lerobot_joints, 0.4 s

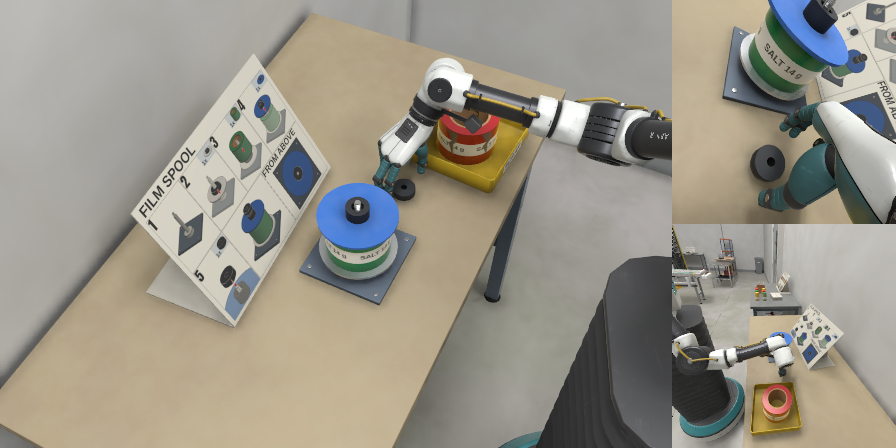R joints 19 43 75 71 -77 -57, 470 -449 49, 0 0 -100, 70 71 0, 77, tips 15 1 125, 24 93 126, 6 93 125, -10 40 66, -21 39 60. Torso joints 447. Base. Camera 424 576 1251, 11 -60 -80, -99 -14 -3
{"j1.pos": 18.7, "j2.pos": 42.8, "j3.pos": 75.4, "j4.pos": 71.1, "j5.pos": -76.6, "j6.pos": -57.2, "grip.pos": 80, "thumb_x.pos": 15.1, "thumb_y.pos": 1.2, "thumb_z.pos": 124.7, "index_x.pos": 23.8, "index_y.pos": 93.2, "index_z.pos": 125.9, "middle_x.pos": 6.0, "middle_y.pos": 93.2, "middle_z.pos": 125.4, "ring_x.pos": -9.6, "ring_y.pos": 40.0, "ring_z.pos": 66.1, "little_x.pos": -21.1, "little_y.pos": 39.1, "little_z.pos": 59.7, "t1.pos": 447.2, "forward.pos": 0.0, "left.pos": 0.0, "turn_left.pos": 0.0}

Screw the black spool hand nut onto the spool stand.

{"j1.pos": 19.1, "j2.pos": 40.5, "j3.pos": 71.1, "j4.pos": 69.6, "j5.pos": -75.0, "j6.pos": -61.2, "grip.pos": 44, "thumb_x.pos": 15.0, "thumb_y.pos": 19.7, "thumb_z.pos": 124.4, "index_x.pos": 23.8, "index_y.pos": 76.4, "index_z.pos": 125.7, "middle_x.pos": 6.0, "middle_y.pos": 74.1, "middle_z.pos": 125.3, "ring_x.pos": -9.6, "ring_y.pos": 40.0, "ring_z.pos": 66.1, "little_x.pos": -20.9, "little_y.pos": 39.1, "little_z.pos": 59.8, "t1.pos": 447.2, "forward.pos": 0.0, "left.pos": 0.0, "turn_left.pos": 0.0}
